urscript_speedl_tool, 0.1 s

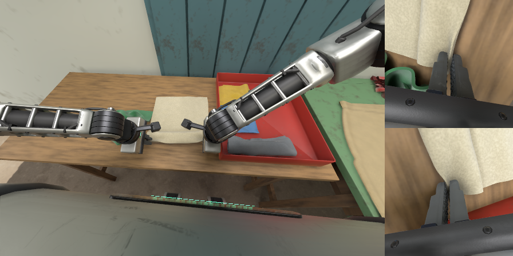R 52 451 224, -9 96 28, 7 -28 96, 5. L -172 451 223, 12 95 27, -4 28 -96, 7. Base. Head 5 58. Camera 1270, 0 85 53, 100 0 0

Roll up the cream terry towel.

speedl(in_tool([0.008, -0.017, -0.002, 0.00, 0.00, 0.00]), a=5) # right
rq_move(241) # right
speedl(in_tool([0.010, 0.014, -0.009, 0.00, 0.00, 0.00]), a=5) # left
rq_move(237) # left
set_base([0.000, 0.000, 0.00])
set_head([0.00, 0.00])
